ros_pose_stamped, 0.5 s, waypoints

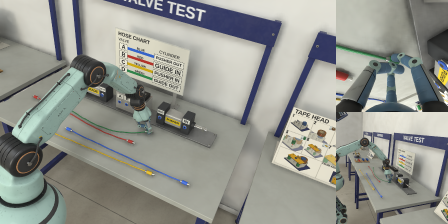R 608 -154 19, 16 -25 -96, 51 -81 30, 15, tips 0 19 123, 6 3 145, -19 7 150. Base. Camera -435 -690 1032, 74 30 -60, 45 -89 11
pose: {position: {x: 0.6078, y: -0.1536, z: 0.0194}, orientation: {x: 0.951, y: 0.272, z: 0.041, w: 0.144}}
gripper: {position: 0.0149}
thumb: {thumb_x: 0.0000, thumb_y: 0.0194, thumb_z: 0.1227}
index: {index_x: 0.0063, index_y: 0.0028, index_z: 0.1452}
middle: {middle_x: -0.0186, middle_y: 0.0073, middle_z: 0.1502}
base: {forward: 0.0000, left: 0.0000, turn_left: 0.000}

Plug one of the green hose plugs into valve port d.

gripper: {position: 0.0203}
thumb: {thumb_x: 0.0000, thumb_y: 0.0193, thumb_z: 0.1203}
index: {index_x: 0.0148, index_y: 0.0078, index_z: 0.1450}
middle: {middle_x: -0.0176, middle_y: 0.0073, middle_z: 0.1502}
base: {forward: -0.0002, left: 0.0001, turn_left: 0.000}
